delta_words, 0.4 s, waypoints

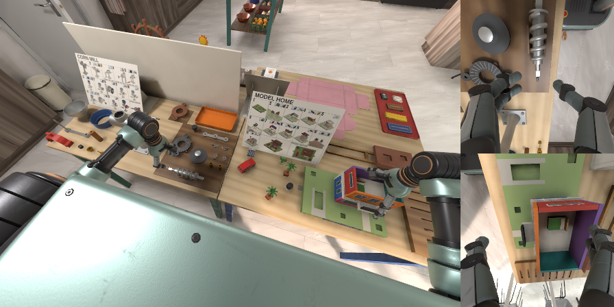R 524 589 184, 8 100 4, 28 -6 96, 126, tips 0 -86 139, 12 85 140, -12 85 140. L -282 644 351, 0 100 0, -34 0 -94, 50, tips 0 34 145, 12 -33 147, -12 -33 147. Base. Camera 768, 0 86 51, 100 0 0

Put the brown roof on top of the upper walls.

R left 2 up 2t500500500i500500500m500500500 L left 2 open 1t500501500i500500500m500500500 B506487500
